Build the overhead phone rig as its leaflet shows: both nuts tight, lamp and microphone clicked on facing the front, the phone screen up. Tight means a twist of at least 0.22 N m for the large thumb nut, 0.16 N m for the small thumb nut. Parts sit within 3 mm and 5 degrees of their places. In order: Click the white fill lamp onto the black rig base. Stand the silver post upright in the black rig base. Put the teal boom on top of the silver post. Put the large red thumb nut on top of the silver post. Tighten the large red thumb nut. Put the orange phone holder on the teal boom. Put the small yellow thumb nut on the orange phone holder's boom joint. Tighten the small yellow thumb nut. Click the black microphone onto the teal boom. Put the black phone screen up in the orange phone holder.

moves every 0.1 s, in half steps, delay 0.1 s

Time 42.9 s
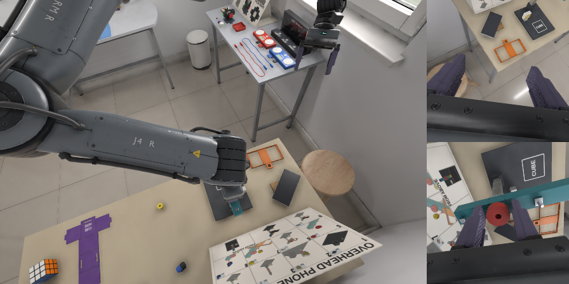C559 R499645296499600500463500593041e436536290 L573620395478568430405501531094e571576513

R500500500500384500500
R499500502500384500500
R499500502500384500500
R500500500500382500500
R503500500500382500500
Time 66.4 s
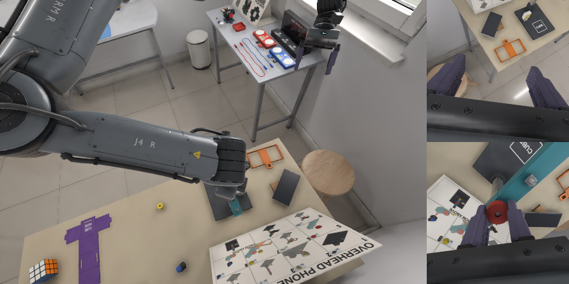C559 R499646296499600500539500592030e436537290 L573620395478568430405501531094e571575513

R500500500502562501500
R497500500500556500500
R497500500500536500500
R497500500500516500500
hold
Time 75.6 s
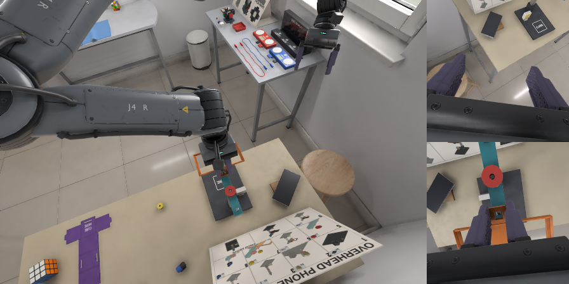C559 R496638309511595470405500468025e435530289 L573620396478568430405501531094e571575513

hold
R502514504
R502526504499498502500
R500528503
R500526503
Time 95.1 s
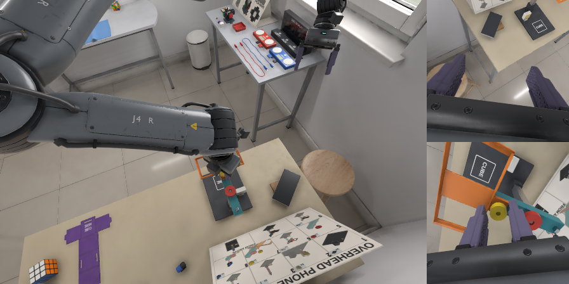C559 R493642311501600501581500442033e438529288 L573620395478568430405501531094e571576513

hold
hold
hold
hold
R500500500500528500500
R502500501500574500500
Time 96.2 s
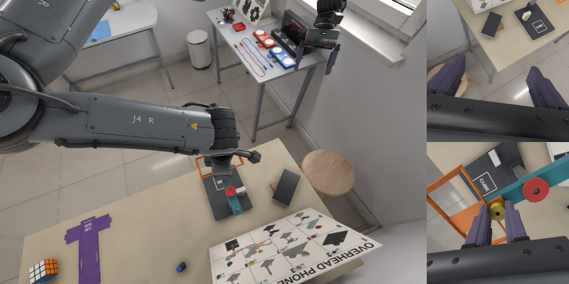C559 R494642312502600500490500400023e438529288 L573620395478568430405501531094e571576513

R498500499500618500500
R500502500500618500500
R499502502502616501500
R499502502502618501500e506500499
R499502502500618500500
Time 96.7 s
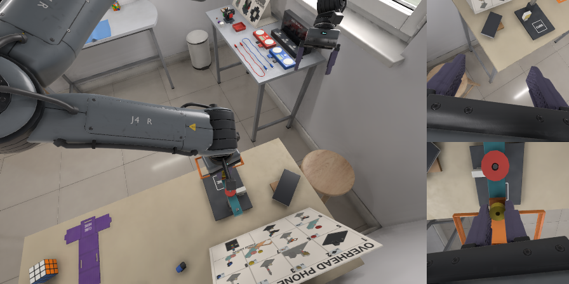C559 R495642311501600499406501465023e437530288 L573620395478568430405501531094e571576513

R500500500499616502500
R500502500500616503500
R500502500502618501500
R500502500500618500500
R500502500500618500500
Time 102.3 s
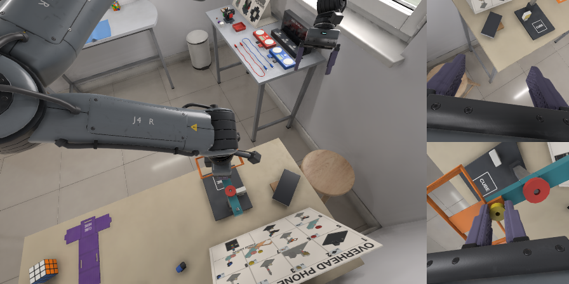C559 R494643312502600500491500400022e438530288 L573620395478568430405501531094e571575513

R499500502499618502500
R500500500500616500500e503500500
R500500500500616500500
R500500500500618500500
R500500500500618500500
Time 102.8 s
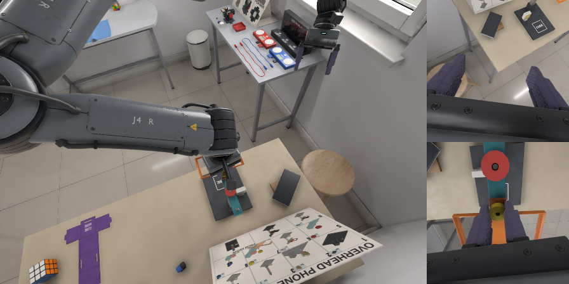C559 R495643311501600498406500465022e437530288 L573620395478568430405501531094e571576513

R500500500502618501500
R499498502502618501500
R500498500502618501500e503500500
R498500499502618501500
R498500499502618501500
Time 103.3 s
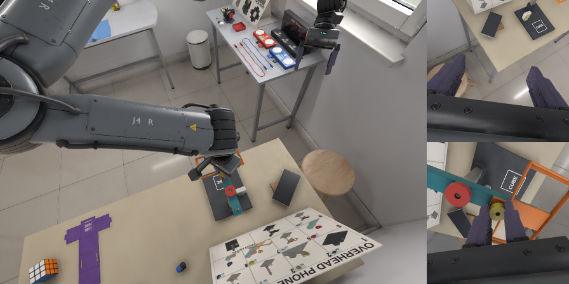C559 R495643310499600499428500570022e437531288 L573620395478568430405501531094e571576513

R499498502500618500500
R500498500502618501500
R500500500502616501500e505496497
R500500500502616501500
R499498502502618501500
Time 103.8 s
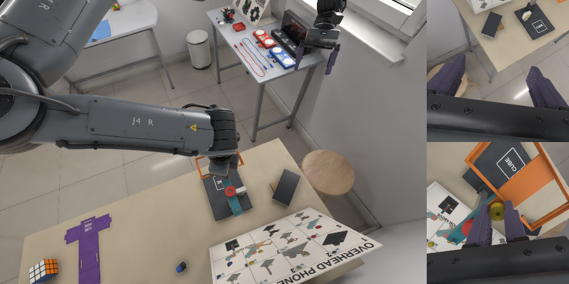C559 R494643310499600500542500591022e437531288 L573620395478568430405501531094e571576513

R497500500500592500515
R499500502500542500511
R500498500
hold
R500498500500500500500
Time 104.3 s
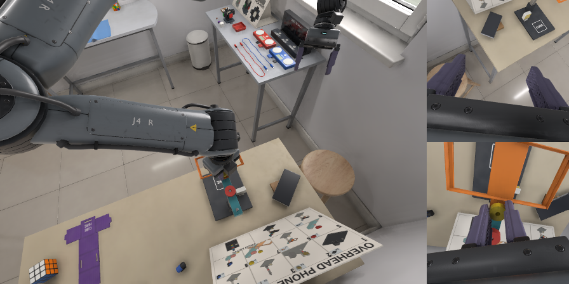C559 R493643310499600501575500566030e437531289 L573620395478568430405501531094e571576513

hold
hold
hold
R500500500500474500500
R499500502500426500500
R499500502500394500500
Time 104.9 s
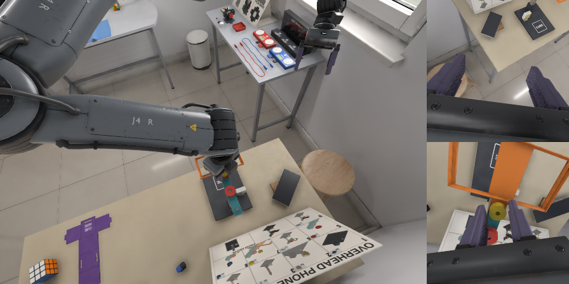C559 R494642310499600501564500577033e437531289 L573620395478568430405501531094e571576513

R500502500500384500500
R501500498500382500500
R500500500500382500500
R500500500500384500500
R500500500500382500500e507494498
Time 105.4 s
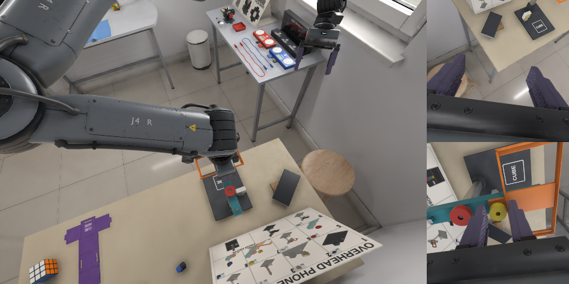C559 R494643310499600500459500591033e436531289 L573620395478568430405501531094e571576513

R500500500500382500500
R503500500500384500500
R499500502499384502500
R500500500500382500500
R500500500500382500500
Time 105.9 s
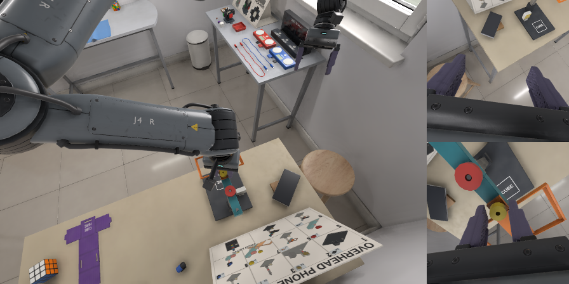C559 R495643311500600498400500503033e437530288 L573620395478568430405501531094e571575513

R500500500500382500500
R500500500500382500500
R500500500500384500500
R500500500500384500500e503494497
R502500501501382498500
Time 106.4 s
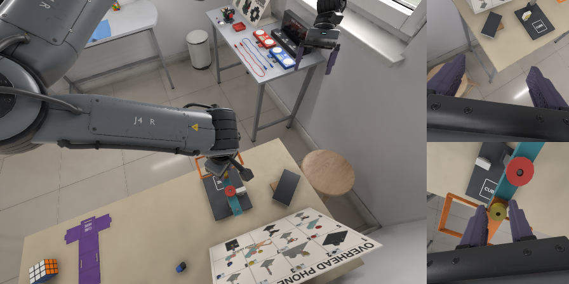C559 R494643311501600499454500411033e438530288 L573620395478568430405501531094e571575513

R503498500501382498500
R498500499500384500500
R500502500500384500500
R500500500500384500500
R500500500500410500500
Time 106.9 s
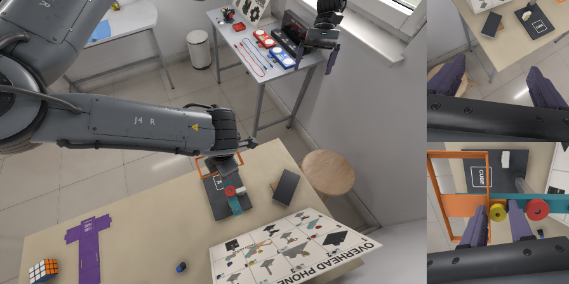C559 R494643312501600501560500420033e438530288 L573620395478568430405501531094e571575513

R498500499500456500500
R500500500e503494497
hold
hold
R500500500
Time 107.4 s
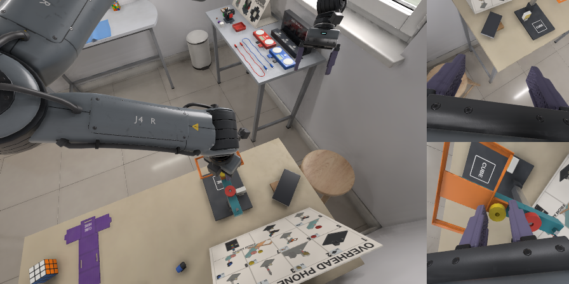C559 R494643311501600501581500442033e438529288 L573620395478568430405501531094e571576513

R500500500500500500467
hold
hold
hold
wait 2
R500500500500528500500
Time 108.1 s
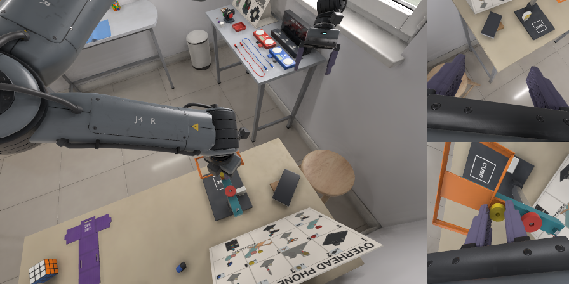C559 R494643311501600501581500442023e438529288 L573620395478568430405501531094e571576513

R500500500500576500500
R500500500500606500500
R498500499500616500500
R500500500500618500500
R499500502500618500500
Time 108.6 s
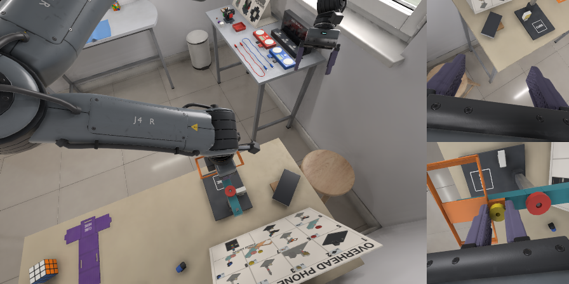C559 R494643311502600501524500403023e438530288 L573620395478568430405501531094e571576513

R500500503500616500500
R499500502502616501500e507496498
R499500502502618501500
R499502502502618501500
R499502502500618500500
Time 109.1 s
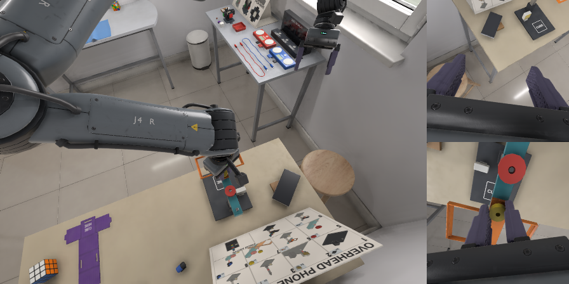C559 R495643311501600499423500437023e438530288 L573620395478568430405501531094e571575513

R499502502500618500500
R499502502500616500500
R500502503502618501500
R502502501502618501500
R500502500500616500500
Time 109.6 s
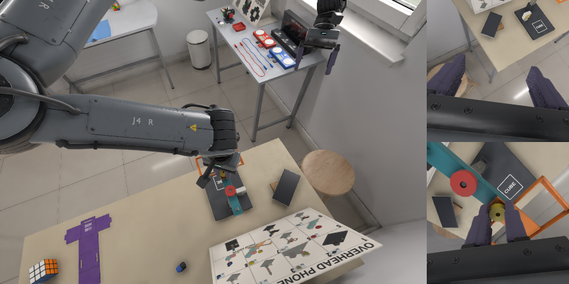C559 R495643310500600498409500542023e437531288 L573620395478568430405501531094e571575513

R499502502500616500500
R502502501502618501500
R502502501502618501500e510500498
R500502500500618500500
R500502500500618500500
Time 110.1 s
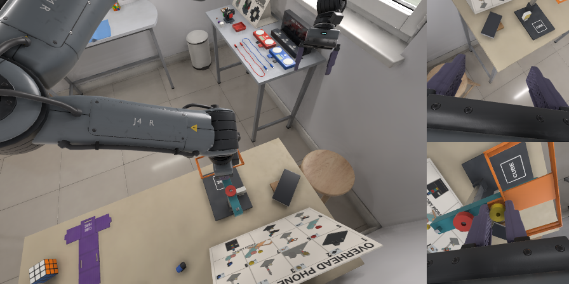C559 R494643310498600500499500600023e437531288 L573620395478568430405501531094e571576513

R500502500500618500500
R498502499500590500515
R498502499500544500509
hold
hold
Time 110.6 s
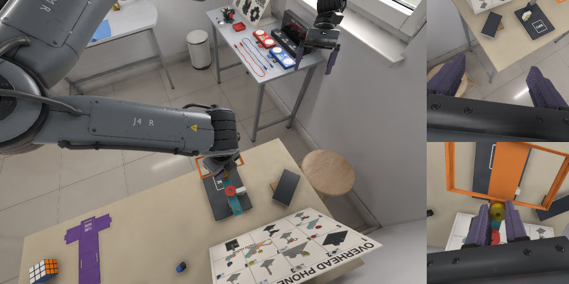C559 R493643311499600501575500566023e437532289 L573620395478568430405501531094e571576513

hold
hold
R501500498500472500500
R500500500500424500500
R500498500500394500500
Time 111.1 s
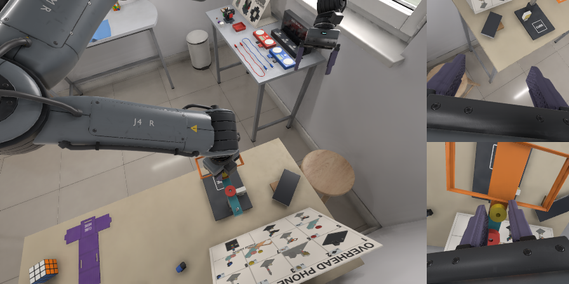C559 R493643310499600501570500572032e437532289 L573620395478568430405501531094e571576513

R500498500500384500500
R501500498500382500500
R502500501500382500500e505494497
R502500501500384500500
R501500498500384500500
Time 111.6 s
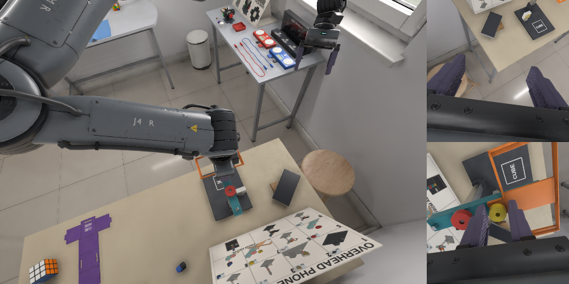C559 R494643310498600499470500595032e437531288 L573620395478568430405501531094e571576513

R497502500500384500500
R497502500500382500500
R500500500500382500500
R501500498500382500500
R500500500500382500500
